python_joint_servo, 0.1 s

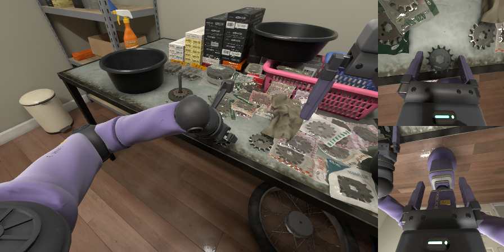R joints 134 19 -82 81 -63 111 -111, 376 -33 213, 0 0 -100, 0 -100 0, 68. L joints 63 49 -47 123 42 -83 -134, 463 137 26, 66 -13 -74, -19 -98 0, 68. Torso joints 155. Camera 163 47 329, 61 41 -68, 55 -83 0
right.servo_j([2.331, 0.328, -1.432, 1.416, -1.098, 1.929, -1.930])
right.gripper.move(0.068)
left.servo_j([1.102, 0.853, -0.823, 2.148, 0.729, -1.443, -2.339])
left.gripper.move(0.068)
torso.move(0.155)

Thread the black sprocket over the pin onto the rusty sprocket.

left.servo_j([1.078, 0.856, -0.834, 2.144, 0.707, -1.416, -2.337])
